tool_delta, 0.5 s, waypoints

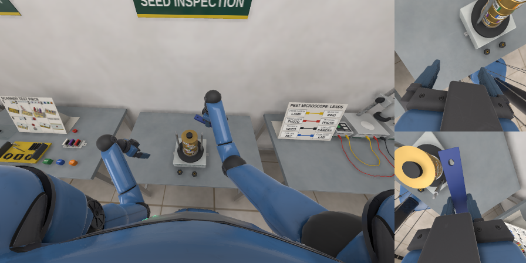R 74 624 517, 1 99 16, 49 -14 86, 32. L -321 685 357, 28 91 31, 75 0 -66, 94. Base. Camera 1720, 0 81 59, 100 0 0

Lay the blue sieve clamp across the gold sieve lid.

R580418495511497453468 L500500500 B500500500
